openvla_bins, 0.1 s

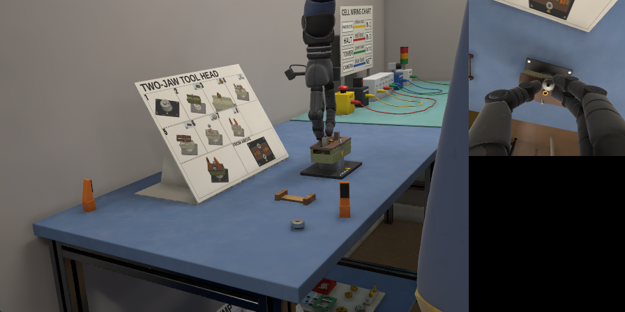R 218 -67 1291, 7 97 25, 36 -25 90, 18, tips 0 -21 176, 15 20 178, -15 20 178. Camera 1233, -7 -97 -25

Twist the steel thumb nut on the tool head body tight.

128 128 128 128 126 128 31 128 128 128 128 128 128 128 128 128
